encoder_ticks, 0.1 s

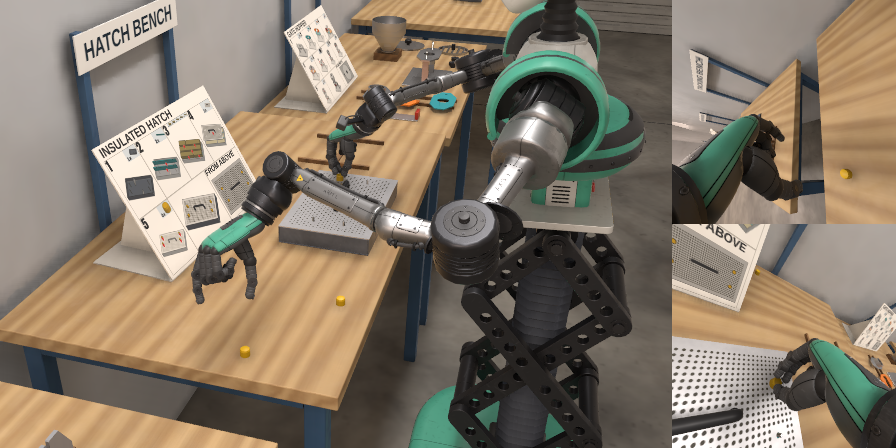R joints 52 50 -68 115 25 -90 91, 479 -196 70, 1 0 -100, 86 -51 1, 7, tips 15 35 124, 23 57 125, 6 57 125, -10 40 66, -21 39 60. L joints 34 65 -33 103 24 -87 50, 497 476 139, -13 35 -93, -85 -52 -7, 44, tips 15 -6 124, 15 -87 126, 6 -44 74, -10 -40 66, -21 -39 59. Torso joints 306. Base. Camera 61 1415 831, 22 -85 -48, -96 -26 1
2641,2617,1271,3356,2327,1023,3078,7,15,35,124,23,57,125,6,57,125,-10,40,66,-21,39,60,2434,2792,1676,3220,2325,1062,2614,44,15,-6,124,15,-87,126,6,-44,74,-10,-40,66,-21,-39,59,306,0,0,2048

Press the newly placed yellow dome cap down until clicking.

2636,2613,1267,3350,2323,1029,3080,0,17,47,120,23,51,123,5,51,122,-10,40,63,-21,39,57,2435,2792,1676,3218,2325,1063,2613,44,15,-5,124,15,-88,126,6,-44,74,-10,-40,66,-21,-39,59,306,0,0,2048
